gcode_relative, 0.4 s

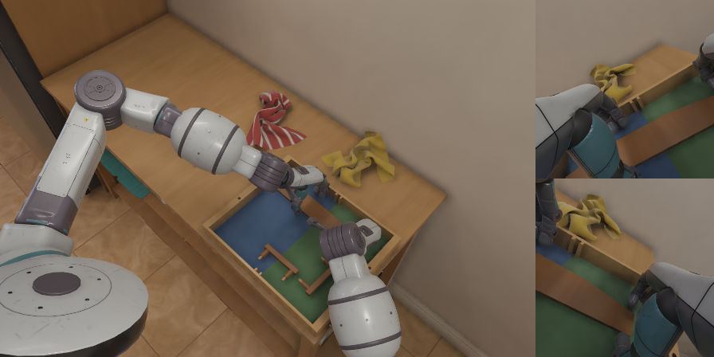R 789 -148 10, 2 0 -100, 99 -11 2, 29, tips 24 24 134, 25 92 135, 8 55 93. L 806 48 34, 3 -10 -99, -100 4 -4, 73, tips 21 -10 153, 30 -104 155, 6 -103 155. Base. Camera 227 -364 1114, 41 42 -81, 70 -71 -1

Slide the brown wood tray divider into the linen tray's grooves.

T1 G91 G1 X0.4 Y0.2 Z-4.0
T2 G91 G1 X-0.1 Y-0.2 Z0.4 A-0.2 B0.5 C0.0 S78.8
T2 M100 (thumb) -0.1 -2.0 0.0
T2 M100 (middle) 0.1 -1.8 -0.1
